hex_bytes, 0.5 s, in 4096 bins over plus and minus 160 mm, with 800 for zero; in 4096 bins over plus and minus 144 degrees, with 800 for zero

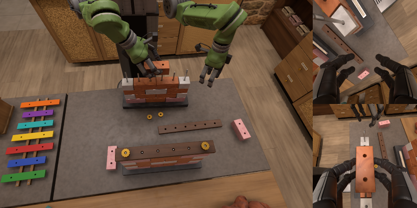R 9 502 437, 56 83 2, 5 -1 -100, 33, tips 19 -24 146, 18 25 145, -18 25 146, -18 -24 145. L 242 562 433, 5 99 -13, 58 8 81, 49, tips 18 33 146, 18 -32 146, -18 -32 146, -18 32 146. Base. Camera 782, 2 88 48, 100 -2 0

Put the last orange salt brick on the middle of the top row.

7B780A87B800800800DA98008008008008008008008008008008008008008008008008008009C7800800800800800800800800800800800800800800800
